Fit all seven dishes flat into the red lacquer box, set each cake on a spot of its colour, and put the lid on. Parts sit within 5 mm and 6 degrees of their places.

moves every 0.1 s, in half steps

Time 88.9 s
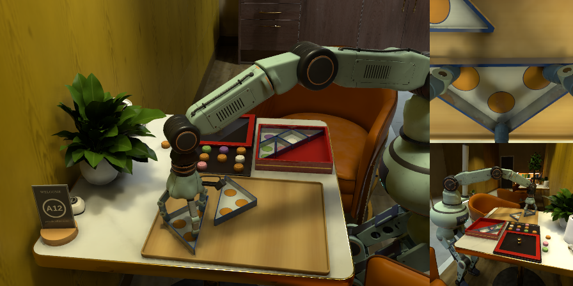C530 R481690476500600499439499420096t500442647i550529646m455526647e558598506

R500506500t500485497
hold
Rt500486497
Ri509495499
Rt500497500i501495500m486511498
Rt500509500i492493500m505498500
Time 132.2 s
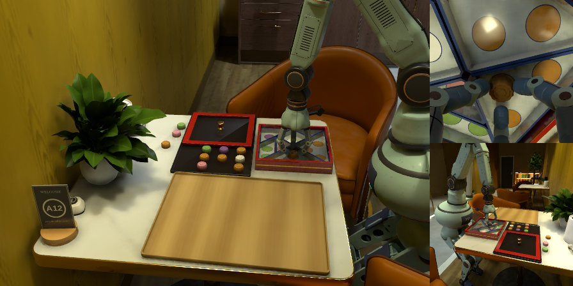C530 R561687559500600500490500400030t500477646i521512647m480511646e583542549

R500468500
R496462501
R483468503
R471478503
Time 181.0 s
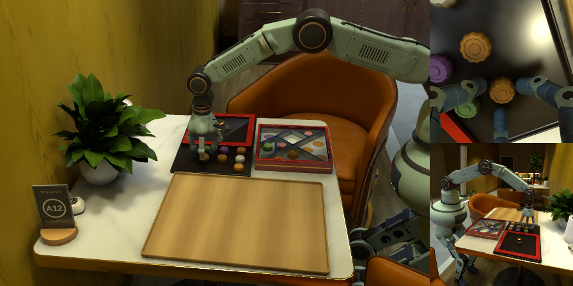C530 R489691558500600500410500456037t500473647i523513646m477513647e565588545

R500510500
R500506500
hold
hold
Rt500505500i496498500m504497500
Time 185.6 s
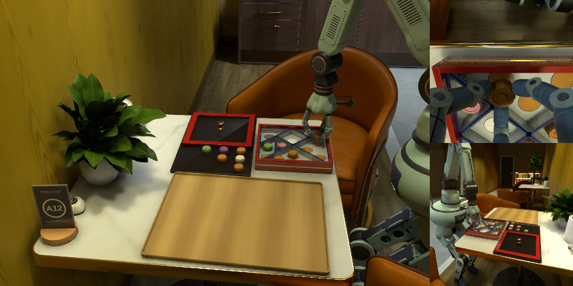C530 R584685578500600500441500419025t500480647i519511646m482510646e606541557

R500502500
R500504502
R500506502
R502506502
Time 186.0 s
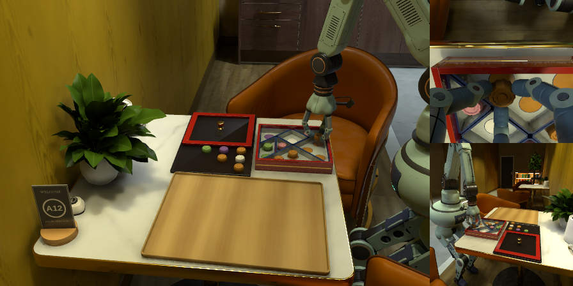C530 R584686579500600500441500419025t500480647i519511646m482510646e605542557

R502506500
R500504500
hold
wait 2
Rt500503499i497498499m503498499
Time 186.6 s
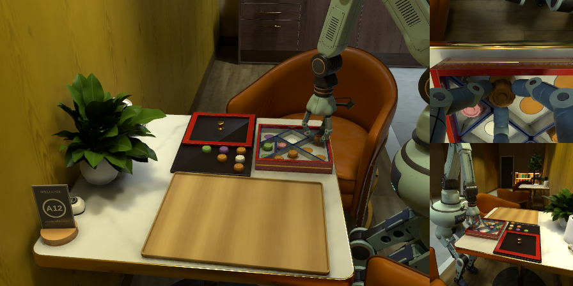C530 R584687579500600500441500419025t500480647i519511646m482510646e605542558

Rt500501500i499500500m501500500
Rt500498500i502501500m498501500
Rt500497500i502501500m498501500
hold
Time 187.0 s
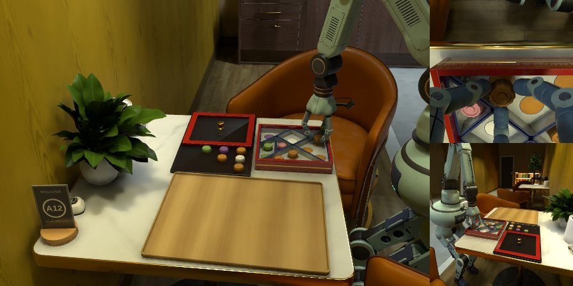C530 R584687579500600500441500419030t500477647i520512647m480511647e605542558

Rt500498500
hold
hold
R500488500m499501500
R496476499
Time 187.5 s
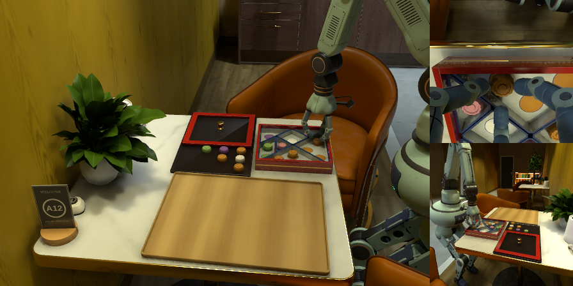C530 R584685579500600500441500420032t500476647i521512647m479512647e605542557

R478472498500504500500
R454476496500508500500
R428486493500510500500
R412496493500512500500
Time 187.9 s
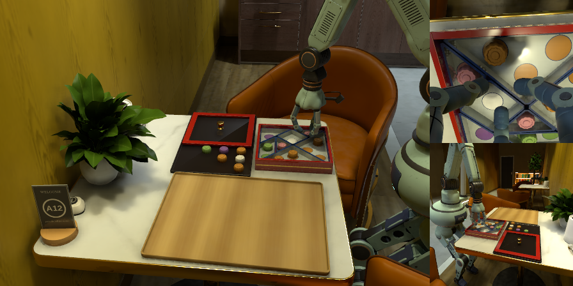C530 R572681578500600500436500423032t500476647i521512647m479512647e605541554

R406500492500514500500
R404500489500516502500
R404500489500516502500
R400502491500514502500
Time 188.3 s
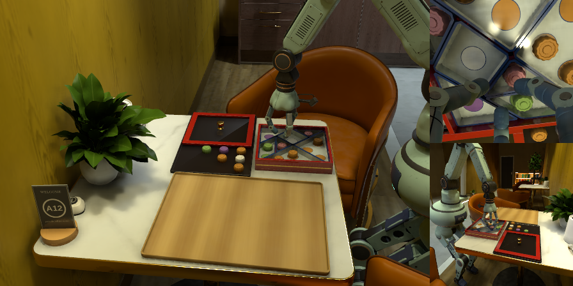C530 R551681575500600500427500431032t500476647i521512647m479512647e597546553

R402502491500514502500
R402500491500514502500
R406498492500514502500
R406498492500516500500
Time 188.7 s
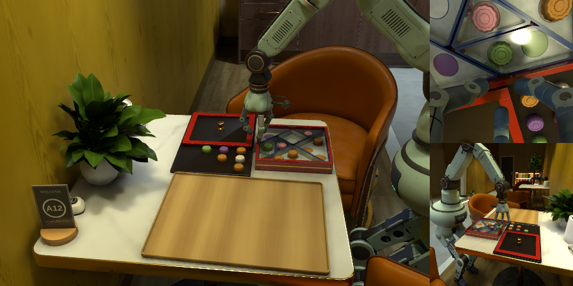C530 R530681574500600500420500440032t500476647i521512647m479512647e587554552

R404500491500516500500
R404500491500514502500
R406500492500514502500
R410500490500514502500
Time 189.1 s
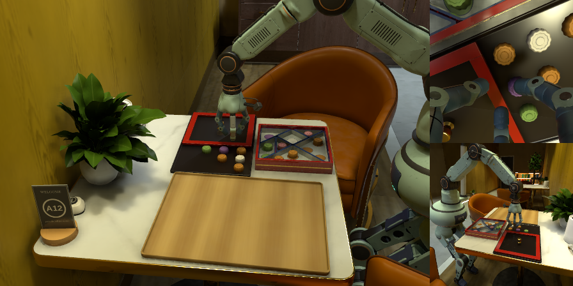C530 R512680572501600500415500448032t500476647i521512647m479512647e578566551

R406500490500514502500
R410502492500514502500
R426514493500512502500
R452528496500508502500
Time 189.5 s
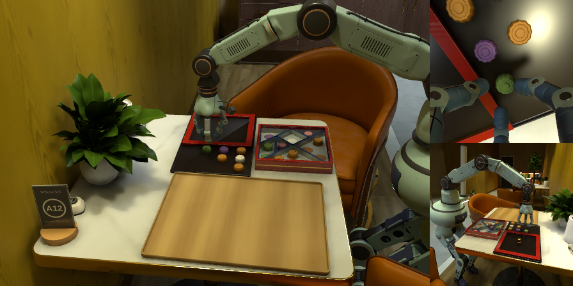C530 R493682570501600499410500457032t500476647i521512647m479512647e569581550

R476534498
R492532499
R500520500
hold
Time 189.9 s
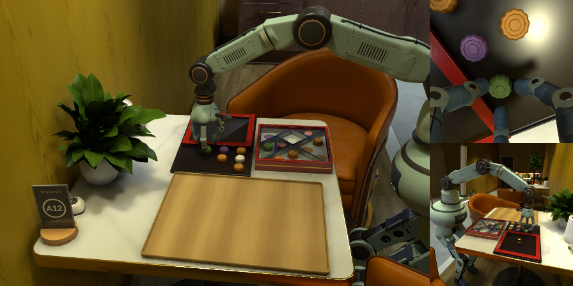C530 R490688570500600499409500458032t500476647i521512647m479512647e566588551

hold
hold
R500504502t500498500i502501500m498501500
R500510502
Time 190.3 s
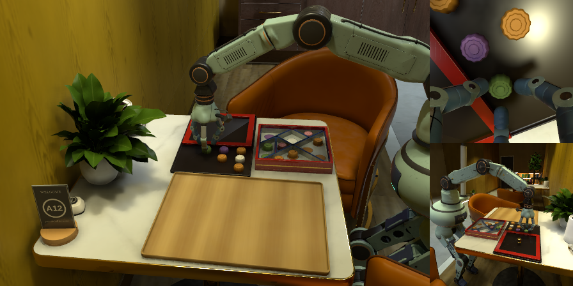C530 R490688570500600499409499458034t500475647i522513647m478513647e566588551

R500516502
R498520502
R498518502
R500512500
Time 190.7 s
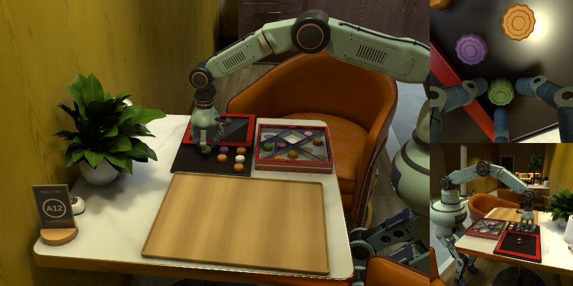C530 R490692570500600499409499458036t500474647i523513647m477513647e565591551

hold
R500502500
hold
hold
Rt500506500i496497500m505497500
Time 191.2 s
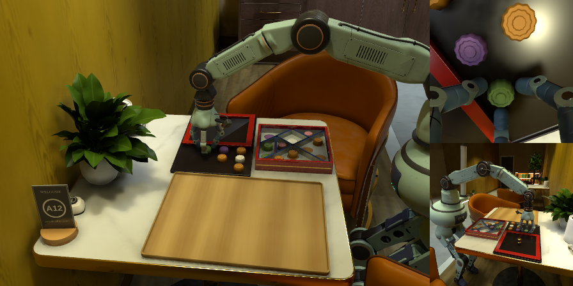C530 R490693570500600499409499458036t500474647i523513647m477513647e565591551

hold
Rt500506500i495497500m505497500
Rt500506500i495497500m505497500
Rt500502499i498499499m502499499
Rt500505498i494497497m507496497
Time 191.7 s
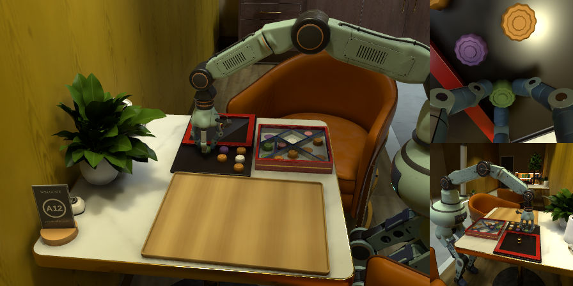C530 R490692570500600499409499458026t500480648i519511648m482511648e565591551

Rt500506497i492495496m508495496
Rt500506497
Ri493496497
R500498500
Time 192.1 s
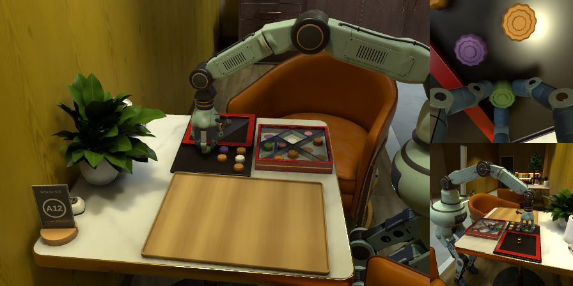C530 R490693570500600499409499458025t500481647i518511647m482510647e565591551

R500488500
R500476502
R502460500
R507450497500502500500
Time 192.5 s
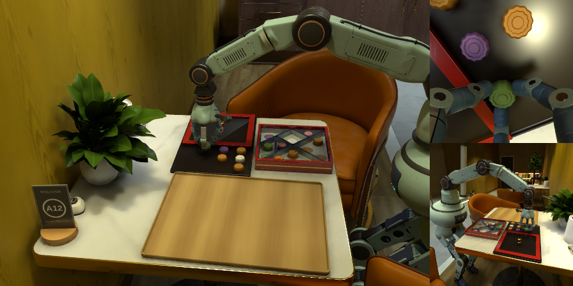C530 R490687570499600499409499458025t500481647i518511647m482510647e566588551

R532456493500510500500
R559468488500518500500
R576480483500522500500
R583492480500524498500
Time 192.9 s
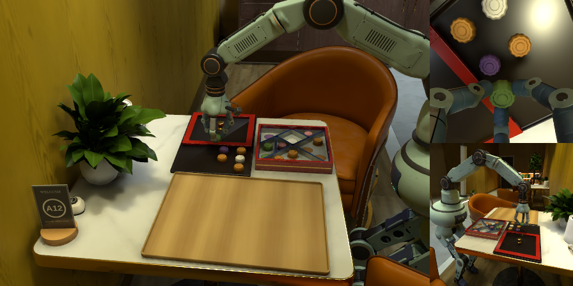C530 R501680568499600500405499469025t500481647i518511647m482510647e573572549

R585498480500524498500
R583500480500524498500
R585502480500524498500
R582504482498524500500
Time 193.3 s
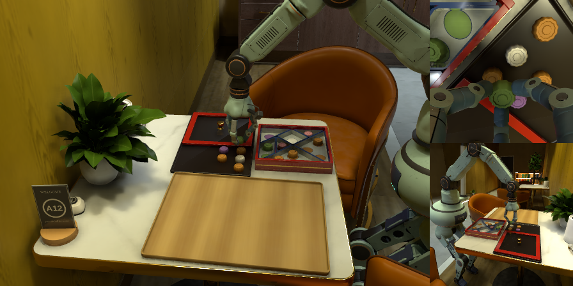C530 R519680564499600500401499487025t500481647i518511647m482510647e582559547

R582504482498524500500
R580502482500524498500
R568508483500520498500
R551514487498516498500
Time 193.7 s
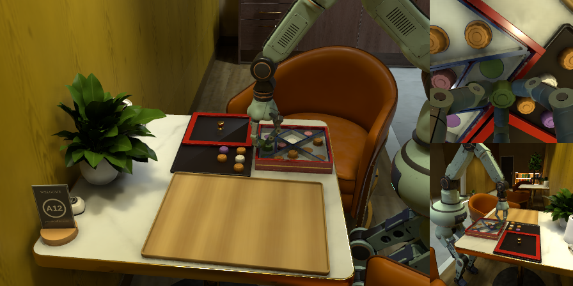C530 R536681560499600500400499504025t500481647i518511647m482510647e589551546

R526522492
R507524497
R500516500
R500506500
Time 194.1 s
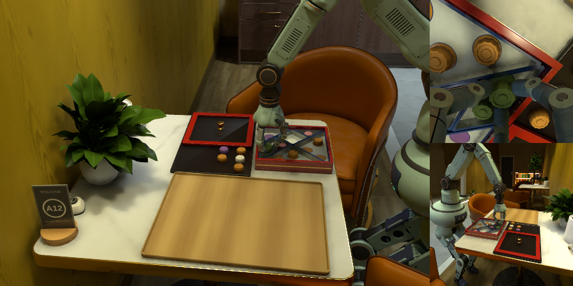C530 R539686559500600500400500507025t500481647i518511647m482510647e588552546

hold
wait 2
R500502502
R500504502
R500504500
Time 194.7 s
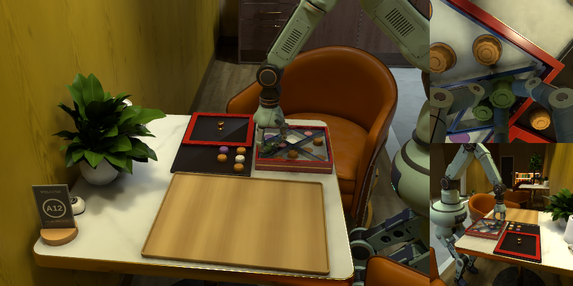C530 R539686559500600500400500507025t500481647i518511647m482510647e587552546

Rt500505498i493495497m508496496
hold
hold
Rt500503499i496498498m504498498
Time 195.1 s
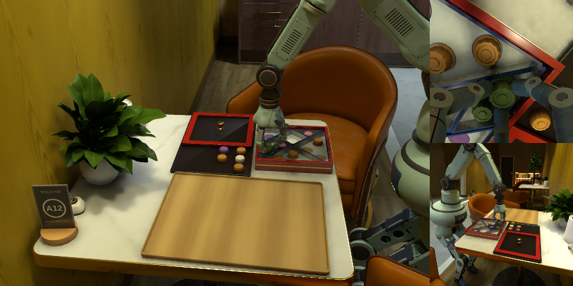C530 R539686559500600500400500507024t500481647i519510647m483510647e587552546

Rt500501500i500501500m500500501
Rt500498500i502501500m498501500
Rt500497500i503502500m497501500
Ri502501500
